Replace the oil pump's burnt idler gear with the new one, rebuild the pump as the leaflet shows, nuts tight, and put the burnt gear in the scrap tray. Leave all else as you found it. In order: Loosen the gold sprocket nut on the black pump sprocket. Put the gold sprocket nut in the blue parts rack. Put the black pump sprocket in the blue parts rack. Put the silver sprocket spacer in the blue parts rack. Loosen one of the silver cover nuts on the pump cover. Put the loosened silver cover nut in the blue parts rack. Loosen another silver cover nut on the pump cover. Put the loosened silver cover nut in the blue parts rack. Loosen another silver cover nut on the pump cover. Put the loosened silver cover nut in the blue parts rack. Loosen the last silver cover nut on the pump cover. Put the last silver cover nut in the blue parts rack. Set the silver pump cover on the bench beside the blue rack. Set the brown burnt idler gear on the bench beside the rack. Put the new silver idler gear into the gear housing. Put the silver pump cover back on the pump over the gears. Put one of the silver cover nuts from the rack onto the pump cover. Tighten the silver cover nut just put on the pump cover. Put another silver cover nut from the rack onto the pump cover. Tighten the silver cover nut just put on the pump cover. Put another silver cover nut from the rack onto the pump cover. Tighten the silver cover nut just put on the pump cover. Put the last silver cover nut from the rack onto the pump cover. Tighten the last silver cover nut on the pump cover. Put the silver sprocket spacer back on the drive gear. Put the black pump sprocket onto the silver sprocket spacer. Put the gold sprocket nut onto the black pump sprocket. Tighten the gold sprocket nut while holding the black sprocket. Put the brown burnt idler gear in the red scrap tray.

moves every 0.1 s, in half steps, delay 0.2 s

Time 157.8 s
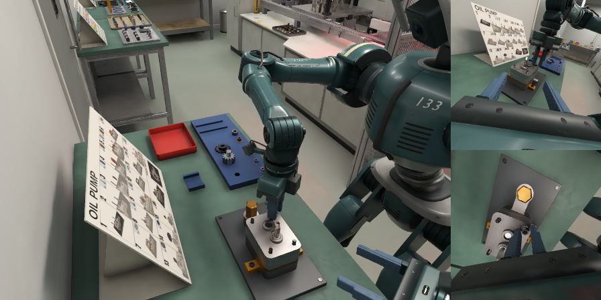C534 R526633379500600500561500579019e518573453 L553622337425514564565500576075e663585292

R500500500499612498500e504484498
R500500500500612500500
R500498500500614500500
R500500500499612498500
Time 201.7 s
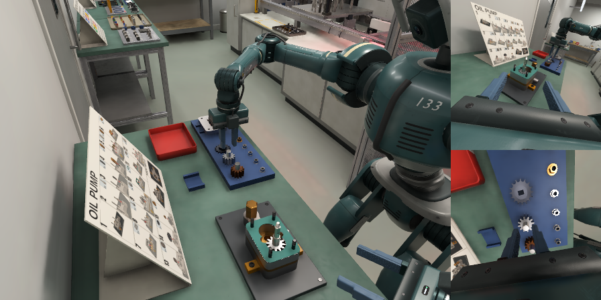C534 R501636453500600500593500537026e533580520 L553622337425514564565500576075e663586292

R501532497
R500524500
R500516500
R500512500
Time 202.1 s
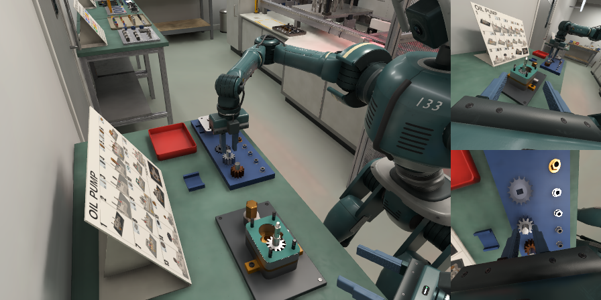C534 R501641453500600500593500537026e533582520 L553622337425514564565500576075e663586292

hold
R500504500
R500502500498500501481
hold
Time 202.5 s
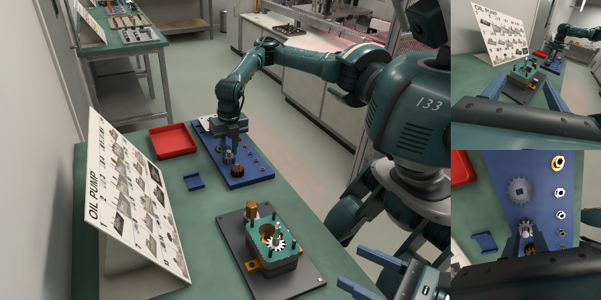C534 R501644453500600500593500537026e532582520 L553622337425514564565500576075e663586292

hold
hold
hold
hold
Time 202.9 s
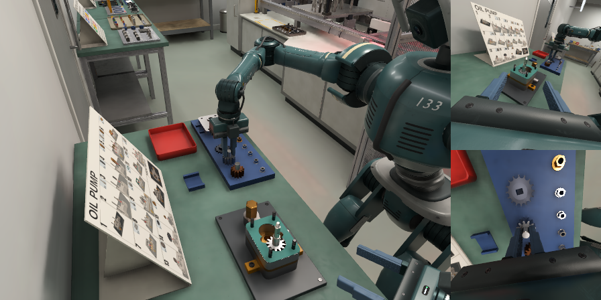C534 R501644453500600499593500537015e533583520 L553622337425514564565500576075e663586292

R500480500
R500458500
R502440499
R502432495
R506422474
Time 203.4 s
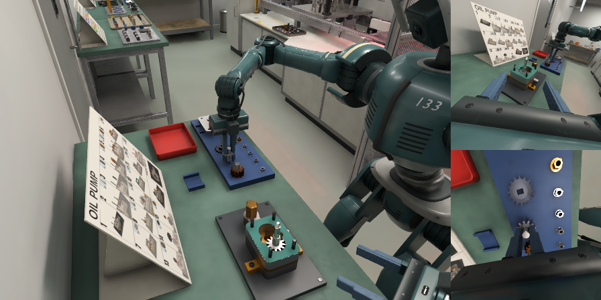C534 R501640453500600499593500537015e533581520 L553622337425514564565500576075e663586292

R513414449500498500500e475460459
R521424422500494500500
R526440399500492500500
R529460386500492500500
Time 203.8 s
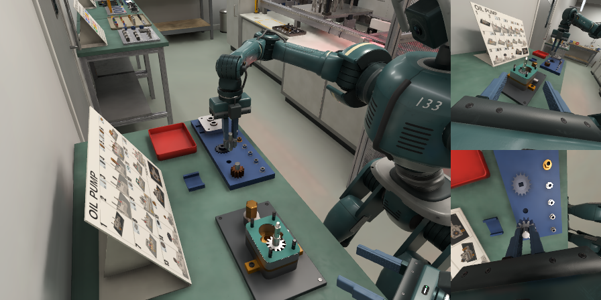C534 R502623447500600500593500537015e530575516 L553622337425514564565500576075e663586292

R530472381499492498500
R532480380497492499500e472472395
R531488378498492501500
R532494380498492501500
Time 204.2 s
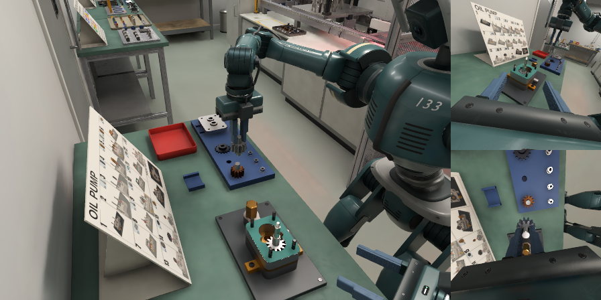C534 R508613424500600500590500543015e521569496 L553622337425514564565500576075e663586293

R532498380499492498500
R532502380499492498500
R531508382498492501500
R527518396498492501500
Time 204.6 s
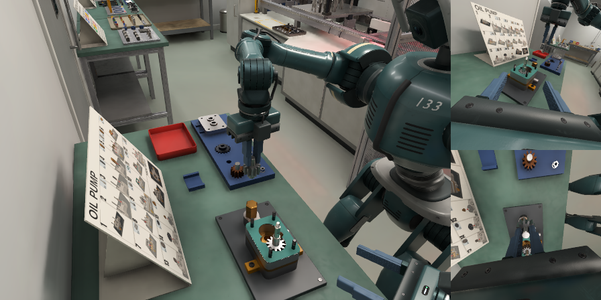C534 R515611397500600500588500548015e518565470 L553622337425514564565500576075e663586293

R522530415
R511544450498498501500
R501552481498498501500
R497550499
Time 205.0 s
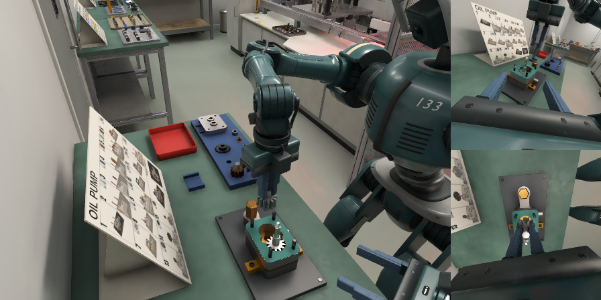C534 R521615374500600500585500553015e521567448 L553622337425514564565500576075e663586293

R498540501
R500526500
R498514501
R498508501
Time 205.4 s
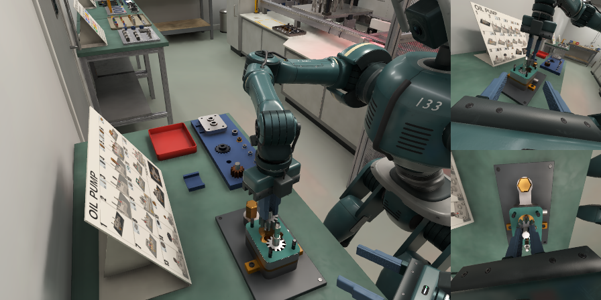C534 R521626371500600500584500554015e521572446 L553622337425514564565500576075e663586293

R500504500
hold
hold
hold
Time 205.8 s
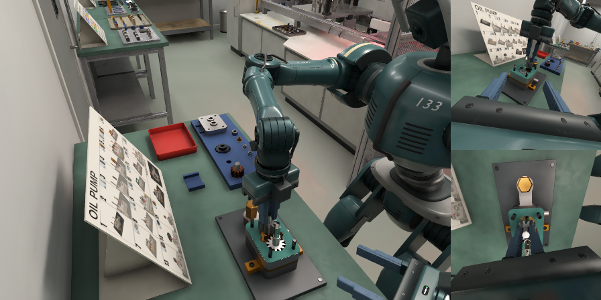C534 R521628371500600500584500554015e521573446 L553622337425514564565500576075e663586293

hold
hold
R500500500
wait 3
R503508501
R504518500
R502518499
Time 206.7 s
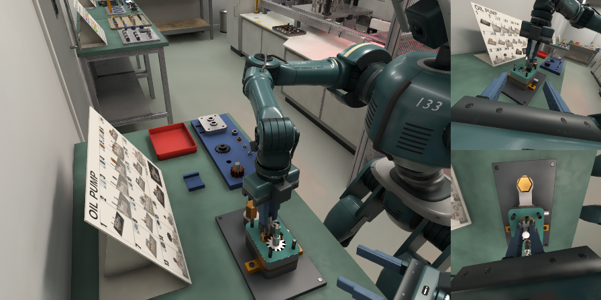C534 R521629371500600500584500554015e521573446 L553622337425514564565500576075e663586293

R502510499
R500504500
hold
hold
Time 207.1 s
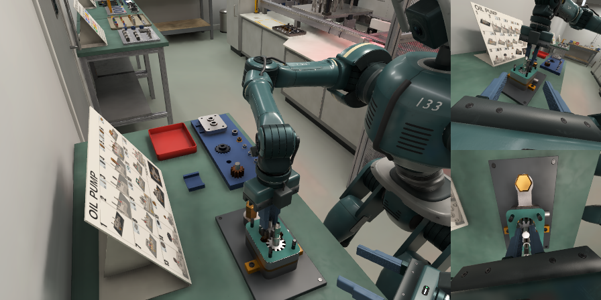C534 R522632371500600500584500554015e520575445 L553622337425514564565500576075e663586293

hold
R500508500
R500518500
R502518499
R502512499
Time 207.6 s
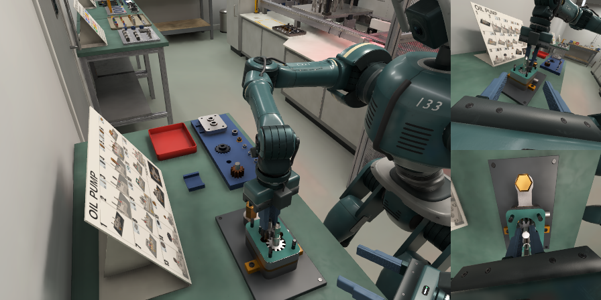C534 R522633371500600500584500554015e520576445 L553622337425514564565500576075e663586293

R500508500
R500506500
hold
hold
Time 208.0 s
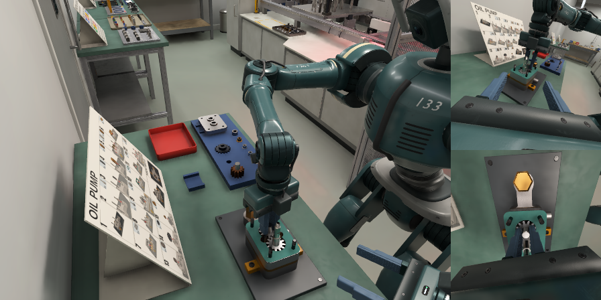C534 R522637371500600500584500554015e520577445 L553622337425514564565500576075e663586293

hold
hold
R501502502500500500511
hold
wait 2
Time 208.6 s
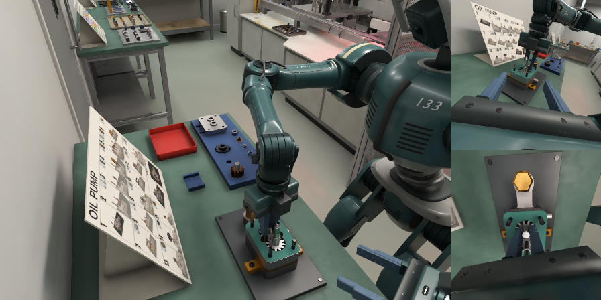C534 R522637371500600500584500554024e520578445 L553622337425514564565500576075e663586293

hold
hold
R500476500
R498454501
R497448511
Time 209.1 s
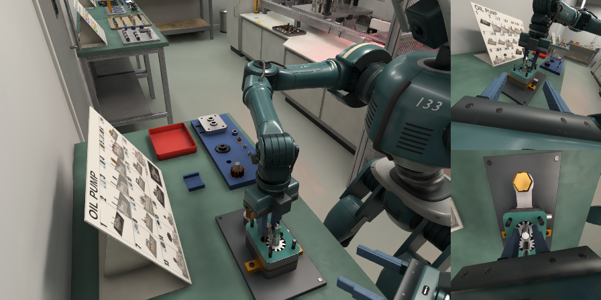C534 R522635371500600500584500554026e520577445 L553622337425514564565500576075e663586293

R492456527500502500508
R483468560e487474560
R473476592500504500514
R466484612500504500500
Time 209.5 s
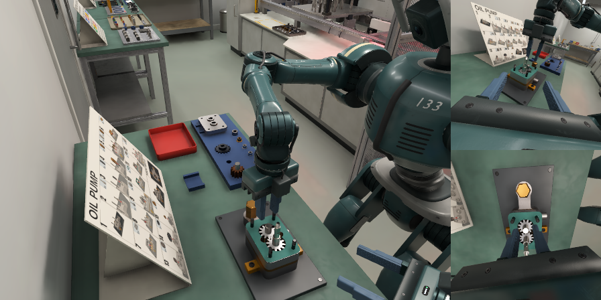C534 R520626375500600500585501553032e520573448 L553622337425514564565500576075e663586293

R464490622500504500508
R464494625502506499500
R465496627503506501508
R464498625503504501500
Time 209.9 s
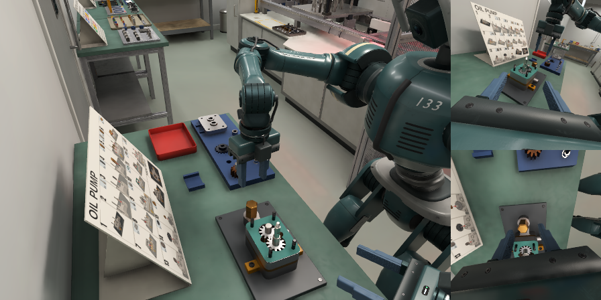C534 R514623401500600499587501550050e517570472 L553622337425514564565500576075e663586293

R462498626502504499507
R463500628502504499500e540506606
R465502627503504501508
R466504626503506501500
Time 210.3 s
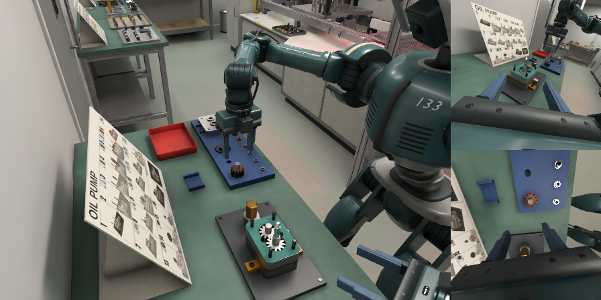C534 R506623429500600499588500547065e521573498 L553622337425514564565500576075e663586292

R466504626502506499508
R466506626502504499500
R466508626503504501507
R466512626502506499500
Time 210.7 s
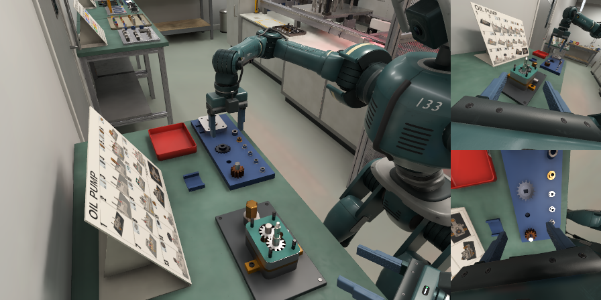C534 R499623456500600499590500544081e533576519 L553622337425514564565500576075e663586293

R468516625502506499508
R467522623
R468526620503504501505
R471538609503506501500
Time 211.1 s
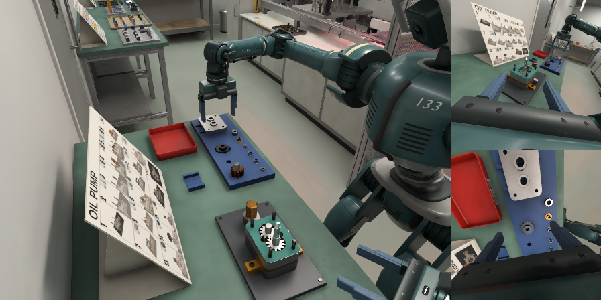C534 R491626484500600500591500540096e545581532 L553622337425514564565500576075e663586293

R476546589
R485546556500502500500
R492540527
R497528506
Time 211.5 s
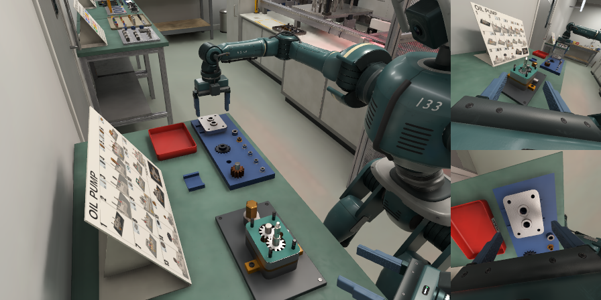C534 R485635506500600500593500538101e552584537 L553622337425514564565500576075e663586293

R500518500
R500510500
R500506500
R499502498
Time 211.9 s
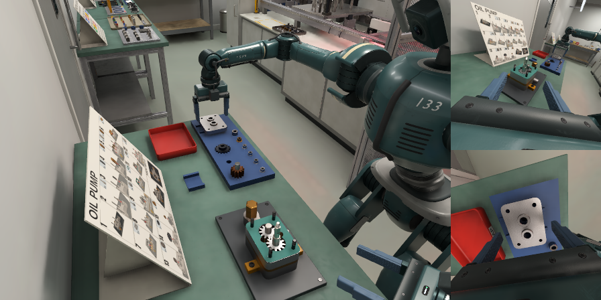C534 R485641508500600500593500537101e553584538 L553622337425514564565500576075e663586293

hold
hold
hold
R499516498
R501530497
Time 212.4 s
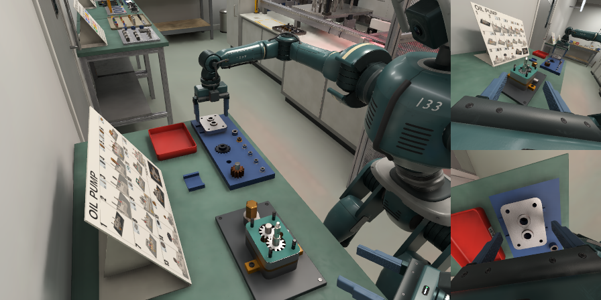C534 R485641507500600500593500537101e553584538 L553622337425514564565500576075e663586293

R502528499
R500518500
R500512500
hold
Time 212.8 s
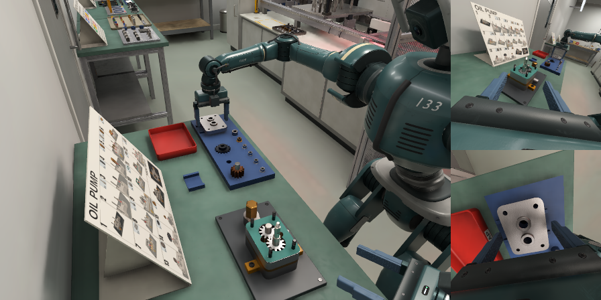C534 R485646507500600500593500537101e553585538 L553622337425514564565500576075e663586293

R500502500
R500500500501500502472
hold
hold
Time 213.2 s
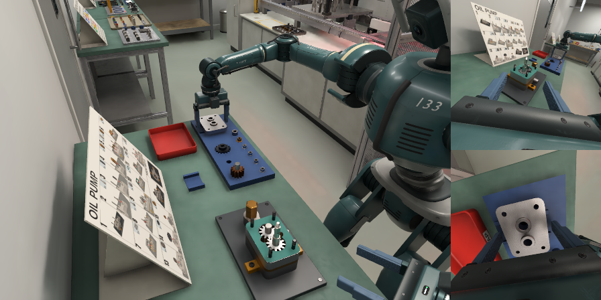C534 R485648507500600500593500537101e552585538 L553622337425514564565500576075e663586293

hold
hold
hold
hold
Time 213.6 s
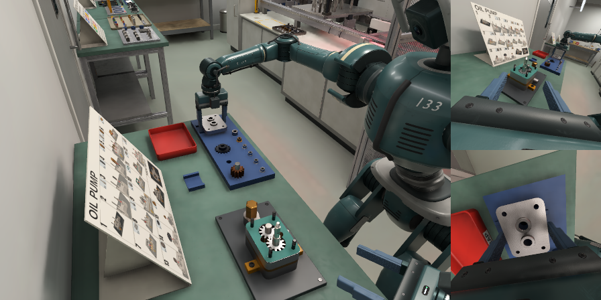C534 R485648507499600500593501537084e553585538 L553622337425514564565500576075e663586293

hold
R499476498
R500448496
R505416477
R512398455e489480492
R520402428e478476485 Le497496499
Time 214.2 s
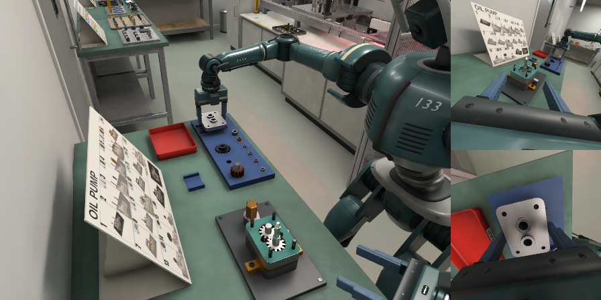C534 R485642507499600500593500537084e553585538 L553622337425514564565500576075e663586293

R525420404499500498500e470480478
R529438391e460478469
R531450382
R532462380498500501500
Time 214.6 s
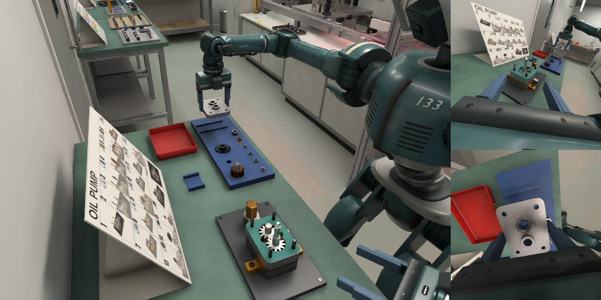C534 R489623492500600500593500537084e549581535 L553622337425514564565500576075e663586292

R533470377
R534476374
R534480374e448468430
R535484373497500499500e450466422
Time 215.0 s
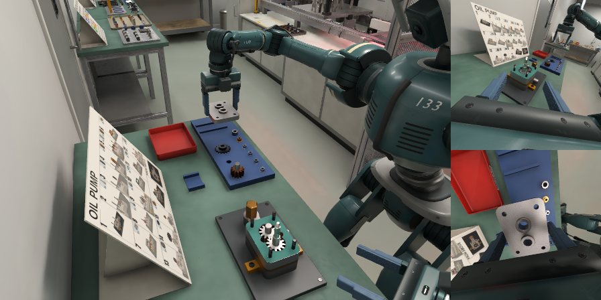C534 R496614466500600500593500537084e538575525 L553622337425514564565500576075e663586292

R535486373e452470412
R535490373
R535492373
R535494373
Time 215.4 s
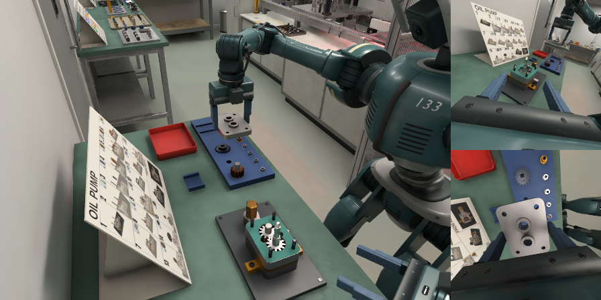C534 R503610439500600501593500537084e526569508 L553622337425514564565500576075e663586293

R535496373
R535500376e487482389
R535500376497500499500e496484386
R535502376e504492383
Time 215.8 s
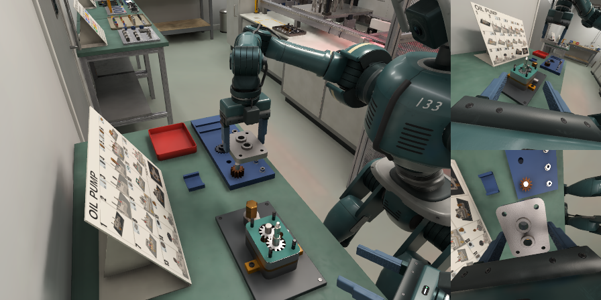C534 R511609411500600501593500537084e519565484 L553622337425514564565500576075e663586293

R536506378e513498383
R531512387e521502388
R527516400
R519520430
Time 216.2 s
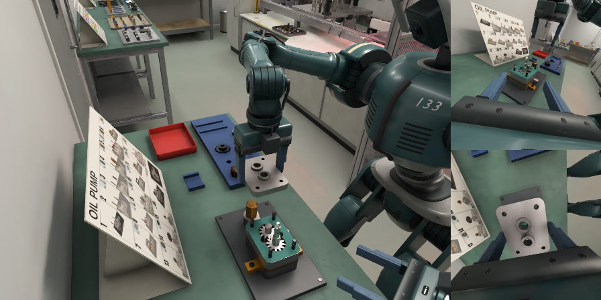C534 R519610383500600501593500537084e520563457 L553622337425514564565500576075e663586293

R508522461
R500518484
R500514496
R498508501
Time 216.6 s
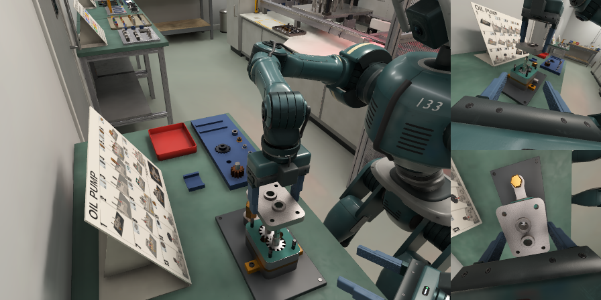C534 R523615367500600500593500537084e524565442 L553622337425514564565500576075e663586293

R498504501
hold
hold
hold
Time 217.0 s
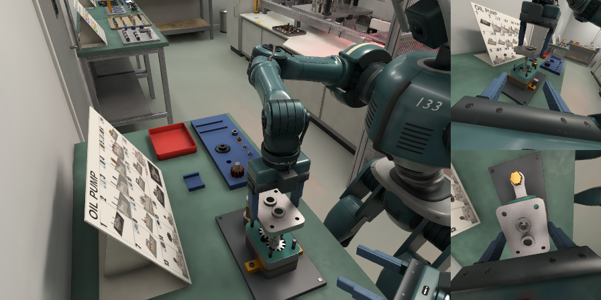C534 R523618367500600500593500537084e524566441 L553622337425514564565500576075e663586293

R502508499
R503520496
R501526497
R502526499
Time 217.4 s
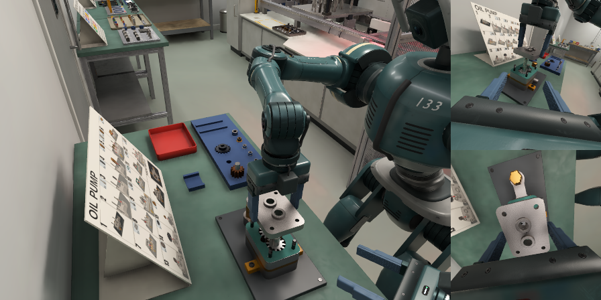C534 R523619366500600500593500537084e524567441 L553622337425514564565500576075e663586293

R501526502
R500524500
R500524500
R500524500
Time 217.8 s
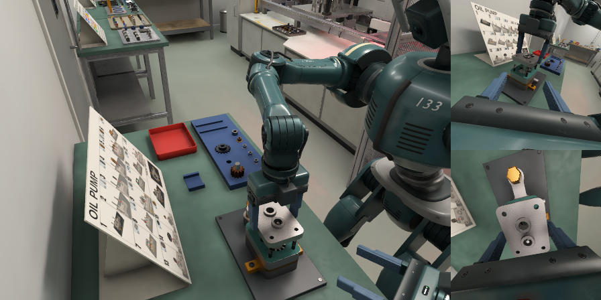C534 R523626366500600500593500537084e523570441 L553622337425514564565500576075e663586293

R500522500
R500520500
R500514500
R500508500
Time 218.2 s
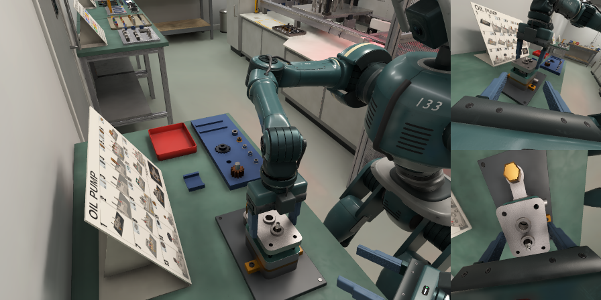C534 R523631366500600500593500537084e523573441 L553622337425514564565500576075e663586293

R500502500500500500500
hold
hold
hold
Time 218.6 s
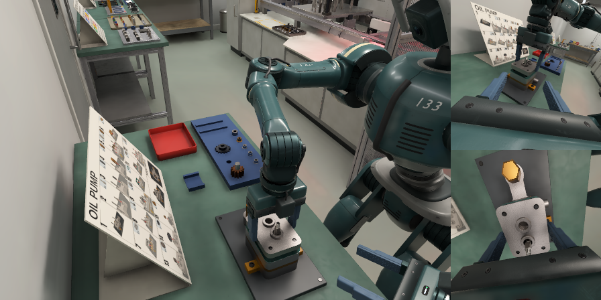C534 R523633366500600500593500537084e522574441 L553622337425514564565500576075e663586293

R500506500
R500516500
R500518500
R500512500
hold
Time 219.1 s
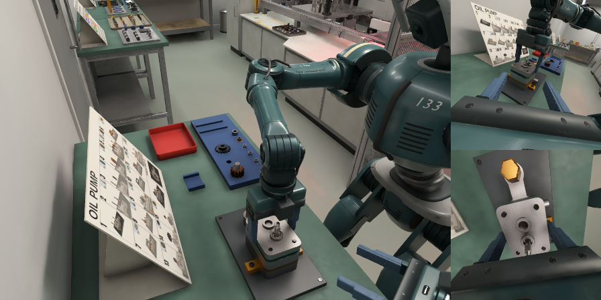C534 R523635366500600500593500537084e522575441 L553622337425514564565500576075e663586293

R500504500
hold
hold
R500504500499500498516
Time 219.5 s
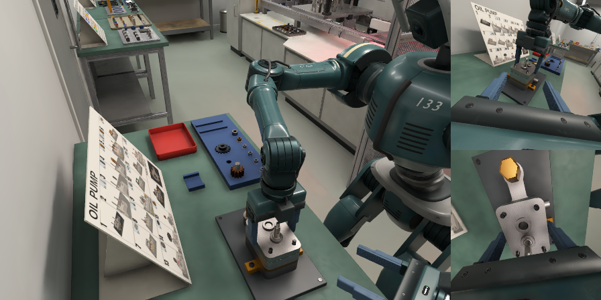C534 R523636366499600500593500537084e522575440 L553622337425514564565500576075e663586293

hold
hold
hold
hold
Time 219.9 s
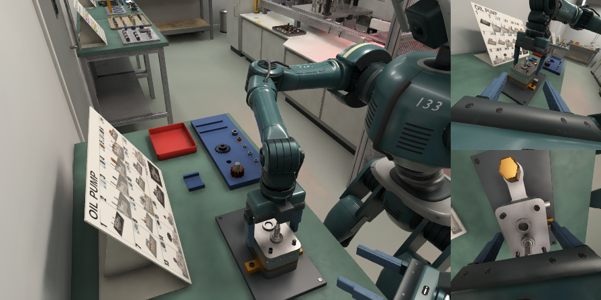C534 R523637366500600500593500537100e522576440 L553622337425514564565500576075e663586293

hold
R500474500
R500446500
R500424500
R499414503500500500495
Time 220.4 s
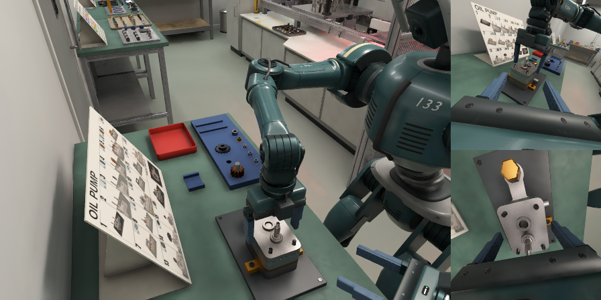C534 R523633366500600500593500537100e522575441 L553622337425514564565500576075e663586293

R502426520500502500500
R502446545500506500486
R501466577500510500500
R502480604500514500481
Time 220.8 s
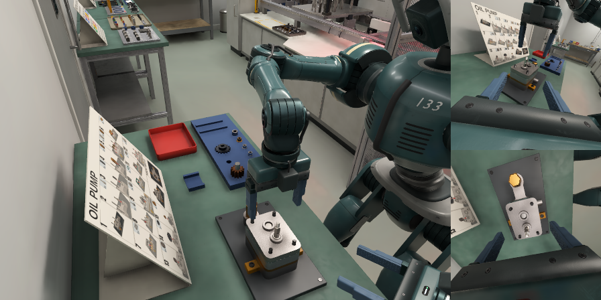C534 R524615371500600500594500535086e522565446 L553622337425514564565500576075e663586293

R503490617500516500500e483486614
R505498621502516499480e491490617
R505506621502516499500
R503512622502516499480
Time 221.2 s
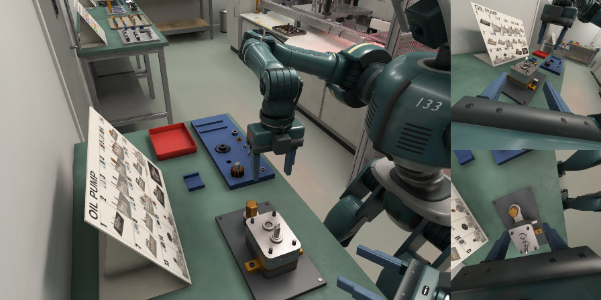C534 R524612392500600499597501526063e519563464 L553622337425514564565500576075e663586293

R503524622502516499500
R504534619502518499483
R504554614502516499500
R502572604503514501492e537540601
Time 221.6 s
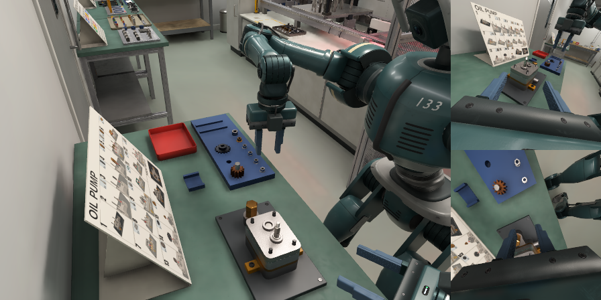C534 R526616419500600499599500514035e520565490 L553622337425514564565500576075e663586293

R502586579503510501500e532540576
R503592551502506499500e523540549
R500576525502504499500
R499552510
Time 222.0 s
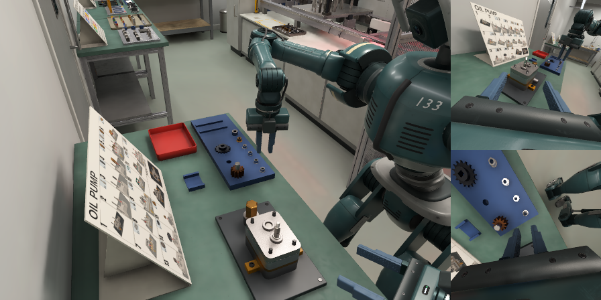C534 R527632439500600500600500504022e528574512 L553622337425514564565500576075e663586293

R501530502
R500518500
R500512500
R499506498
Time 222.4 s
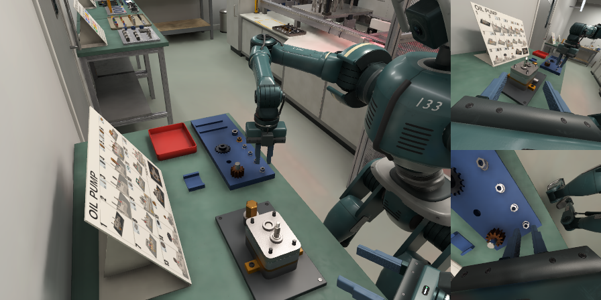C534 R527643441500600500600500503022e529579515 L553622337425514564565500576075e663586293

hold
R500500500
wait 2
R500516500
R500528500
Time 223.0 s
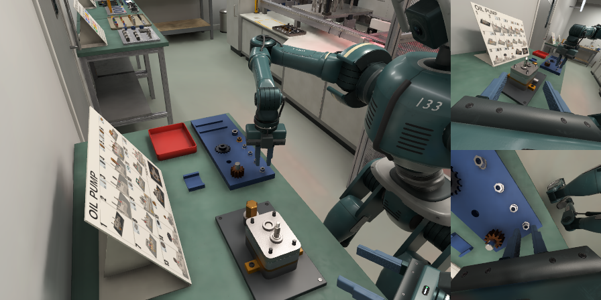C534 R527644441500600500600500503022e529580515 L553622337425514564565500576075e663586293

R501526502
R500518500498500501500
R500512500
R500506500
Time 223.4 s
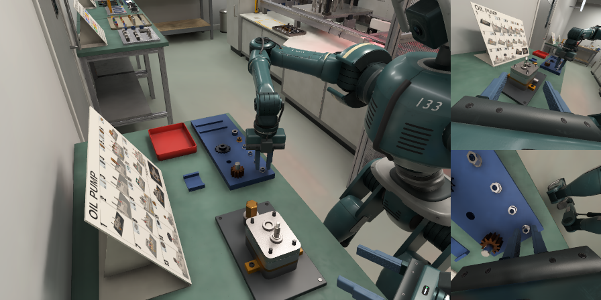C534 R527648441500600500600500503022e528582514 L553622337425514564565500576075e663586293

hold
hold
R500500500500500500484
hold
hold
